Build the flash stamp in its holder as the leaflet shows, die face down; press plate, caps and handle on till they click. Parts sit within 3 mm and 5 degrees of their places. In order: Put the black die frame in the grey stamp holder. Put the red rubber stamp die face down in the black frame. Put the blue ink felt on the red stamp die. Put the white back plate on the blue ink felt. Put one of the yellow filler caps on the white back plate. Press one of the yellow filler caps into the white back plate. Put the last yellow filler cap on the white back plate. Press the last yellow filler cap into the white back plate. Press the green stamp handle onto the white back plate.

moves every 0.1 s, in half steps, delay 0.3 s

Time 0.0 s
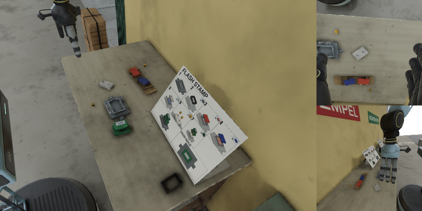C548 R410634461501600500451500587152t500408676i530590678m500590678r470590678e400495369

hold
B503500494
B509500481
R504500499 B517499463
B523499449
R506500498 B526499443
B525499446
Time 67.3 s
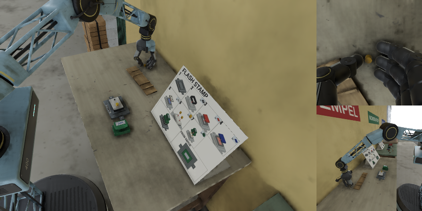C548 R494698516500600499599501514021t500476676i530521678m500521678r470521678e436576431

R502502499t500502500i500499500m500499500r500499500
R502498499t500504498i500498499m500498499r500498499
R502488499m500498499
R500476500502498499500t500503499m500497499e490482500
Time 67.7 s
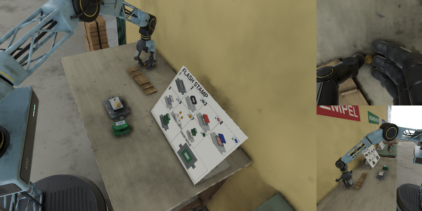C548 R493698516499600499599501514012t500480676i530515678m500516678r470515678e436576431

R497462492502496499500i500499500r500499500
R493454480500494500500
R492452476500492500500
R492464479498492501500
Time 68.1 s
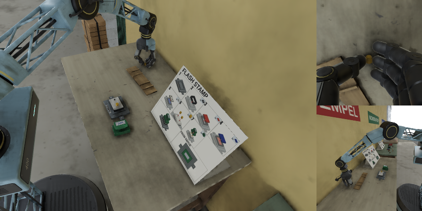C548 R494695516500600500599500514010t500482675i530514677m500516678r470514678e435574431

R492480486
hold
hold
hold
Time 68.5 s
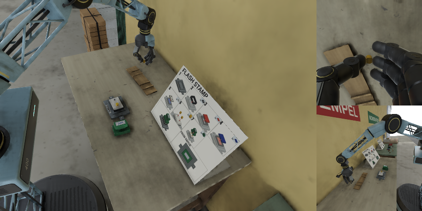C548 R492687512500600500598500520010t500482675i530514677m500516678r470513678e433564428

R497488490
R490476473500498500500
R477472445502490499500
R467480418500482500500
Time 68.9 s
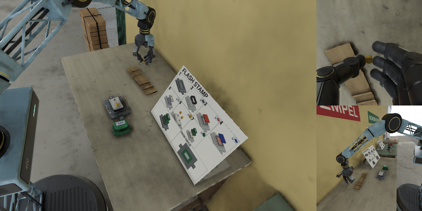C548 R492687511500600499598501520010t500482675i530514677m500516678r470513678e433563428

R459488401500478500500
R457492395498476501500
R455496394498476501500
R455496394498476501500
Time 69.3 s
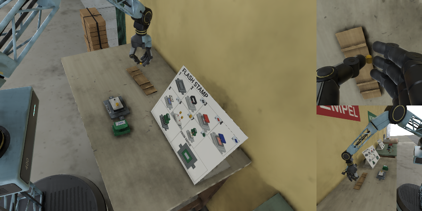C548 R487682499500600500596500528010t500482675i530514677m500516678r470513678e430550423

R453498393498476501500
R457498390497476500500
R458500389497476500500
R458498389498476501500
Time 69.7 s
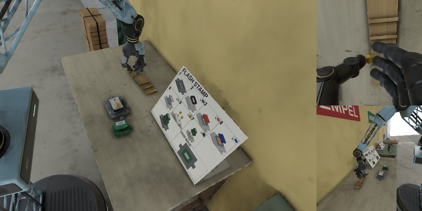C548 R477682477500600500590500544010t500482675i530514677m500516678r470513678e428532412

R457496390498476501500
R456494396498476501500
R458498406498478501500
R466502416498482501500
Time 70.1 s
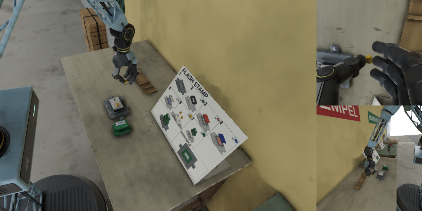C548 R467681451501600500579499561010t500482675i530513677m500516678r470513678e427517398

R475504429498486501500
R481506444498488501500
R487510465498490501500
R493514480
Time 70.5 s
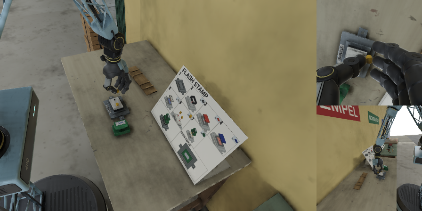C548 R460681435501600500571499570010t500482675i530513677m500516678r470513678e427511391

R497510492
hold
hold
R500500500
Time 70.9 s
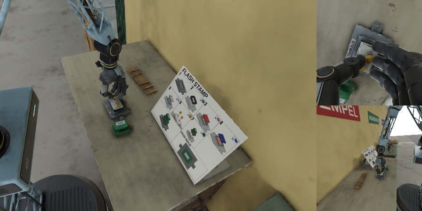C548 R458683429500600500567500574010t500482675i530513677m500516678r470513678e428510388

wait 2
R500506500502500496500
R500512500504500495500
R497512500
R500508500
R502506499
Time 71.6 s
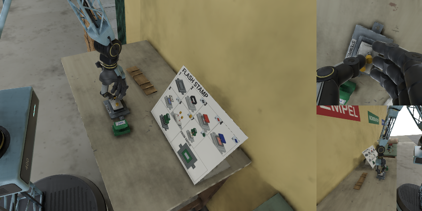C548 R458684429501600500567499574010t500482675i530513677m500516678r470513678e428510389

R502506499
R499506498
hold
hold
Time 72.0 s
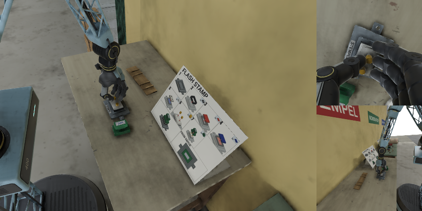C548 R458686428502600501567498574010t500482675i530513677m500516678r470513678e428511390

R499500498m500496499
hold
R502502499
hold
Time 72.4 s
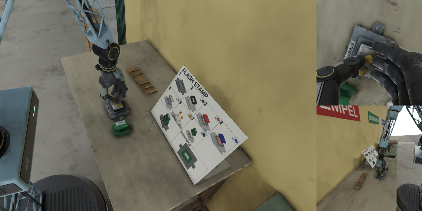C548 R458687428502600501567498574010t500482675i530513677m500516678r470513678e428512391

hold
hold
Rt500501500m500497499
Rm500499500
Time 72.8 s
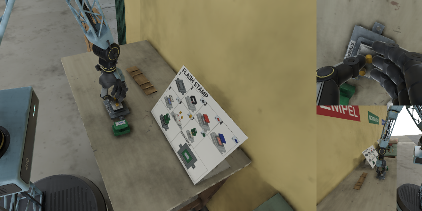C548 R458687428502600501567498574010t500482676i530513677m500515678r470513678e429512391

Rt500499500m500501500
Ri500501500r500501500
Rt500499500i500502500m500501500r500502500
Rt500499500m500501500
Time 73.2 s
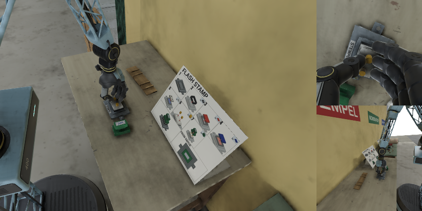C548 R458687428502600501567498574010t500482676i530513677m500515678r470513678e429512391

Rt500497500i500504500m500503500r500504500
Rt500496500i500505500m500505500r500505500
Ri500505501r500506501
hold
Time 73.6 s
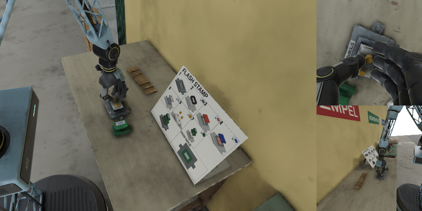C548 R458687428502600501567498574013t500481676i530515677m500517679r470515678e429512391

R500498500r500502500
R500492500498500501500t500499500i500501500
R500484500498500504500i500501500
R498480497498500504500
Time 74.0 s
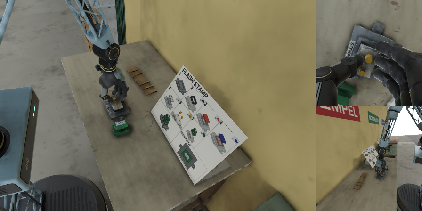C548 R458687428502600501567498574021t500477676i530520678m500521679r470520678e429512391

R493484490
R485492483
R483500480
R488506487
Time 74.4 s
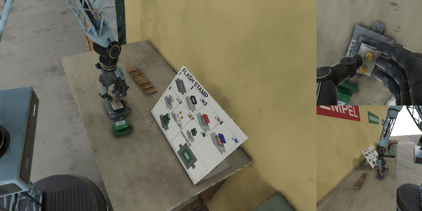C548 R458684428500600500567500574022t500476676i530521678m500522679r470521678e428510388

R494510495
R497510500
R500508500
R502510499
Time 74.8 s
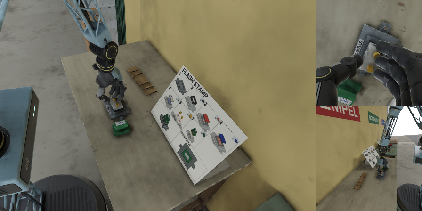C548 R455684425501600500567500574022t500476676i530521678m500522679r470521678e427509388

R502512499
R500512500
R499512498
R499514498
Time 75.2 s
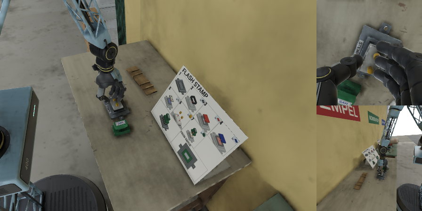C548 R455685425501600500567499574021t500476676i530521678m500520677r470521678e428510388

R499516496m500503502
Rm500504503
R496512495m500505503
R496504495m500505504
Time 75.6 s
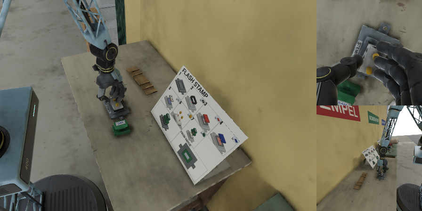C548 R455686425501600501567499574019t500476676i530521678m500519676r470521678e428510389

R495496494m500505504
R500490500m500505504
R509490508
R516496515m500501500
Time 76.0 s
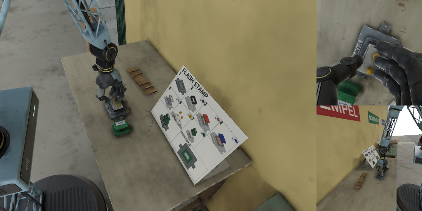C548 R455685425501600501567499574021t500476676i530521678m500521677r470521678e428510388

R519504516m500497498
R514514512
R505520504
R500518500
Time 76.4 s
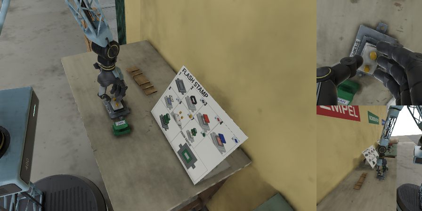C548 R457684427500600500567500574025t500476676i530521678m500524680r470521678e428509388

R500512500
R500506500
hold
hold
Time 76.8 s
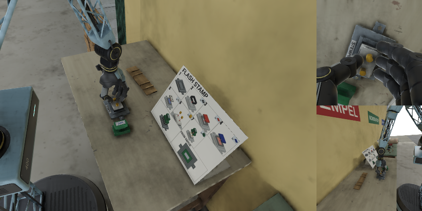C548 R458688428500600500567500574022t500476676i530521678m500522679r470521678e430513391

hold
hold
R500502500
hold
Rm500499500
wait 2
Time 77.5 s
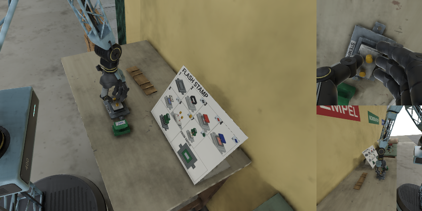C548 R458688428501600500567500574022t500476676i530521678m500521678r470521678e430513391

Rt500504500i500496500m500496500r500497500
Rt500505500i500495500m500495500r500495500
Rt500501500i500495500m500495500
Ri500495500m500495500r500495500
Rt500503499i500499500m500499500r500501500
Rt500506498i500499499m500499499r500500499
Rt500507498m500498499r500500499
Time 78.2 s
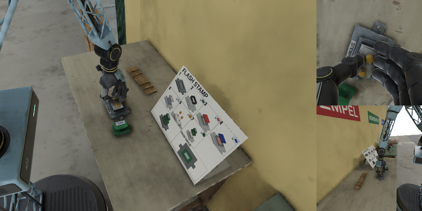C548 R458688428500600500567500574016t500478676i530516678m500517678r470517678e430513391

hold
R500500503
R500498503
R501496502
R500494500t500504499i500499500m500498499r500499500
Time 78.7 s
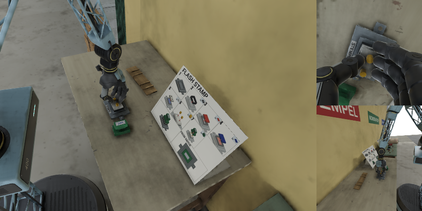C548 R458688428500600499567500574015t500479676i530514677m500517678r470516677e430513391

hold
R500498500t500501500
Rm500499500
hold
